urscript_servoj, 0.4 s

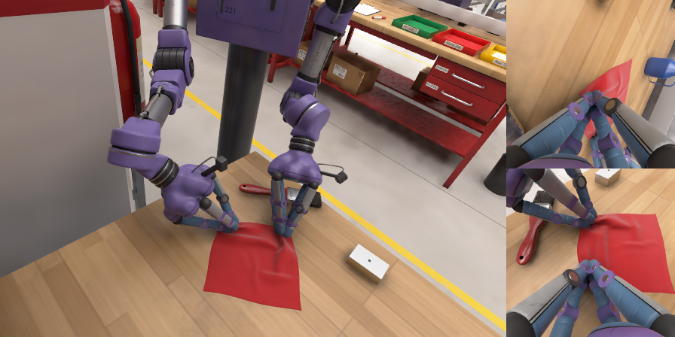R joints 46 -15 50 75 -116 89, 684 102 924, -11 72 -68, 77 -37 -52, 0, tips 0 -11 184, 10 -3 184, 1 6 182, -10 -4 183. L joints 5 -7 114 21 -92 -110, 650 230 923, 67 1 -74, 52 71 48, 3, tips 0 15 185, 7 4 183, -3 -8 182, -7 5 182. Camera 1151 152 1506, -76 -3 -65, -18 97 16
servoj([0.8004, -0.2605, 0.8804, 1.3135, -2.0243, 1.5588]) # right
rq_move(255) # right
set_thumb([0.000, -0.011, 0.184]) # right
set_index([0.010, -0.003, 0.184]) # right
set_middle([0.001, 0.006, 0.182]) # right
set_ring([-0.010, -0.004, 0.183]) # right
servoj([0.0947, -0.1272, 1.9964, 0.3672, -1.6089, -1.9281]) # left
rq_move(251) # left
set_thumb([0.000, 0.015, 0.185]) # left
set_index([0.007, 0.004, 0.183]) # left
set_middle([-0.003, -0.008, 0.182]) # left
set_ring([-0.007, 0.005, 0.182]) # left

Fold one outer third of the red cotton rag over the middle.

servoj([0.7731, -0.2693, 0.9808, 1.2822, -2.0024, 1.6586]) # right
set_thumb([0.000, 0.027, 0.160]) # right
set_index([-0.038, 0.000, 0.148]) # right
set_middle([0.000, -0.039, 0.149]) # right
set_ring([0.034, 0.000, 0.148]) # right
servoj([0.2939, -0.0929, 1.8775, 0.5399, -1.9398, -1.7476]) # left
rq_move(255) # left
set_thumb([0.000, -0.026, 0.159]) # left
set_index([-0.039, 0.000, 0.149]) # left
set_middle([0.000, 0.036, 0.149]) # left
set_ring([0.039, 0.000, 0.148]) # left
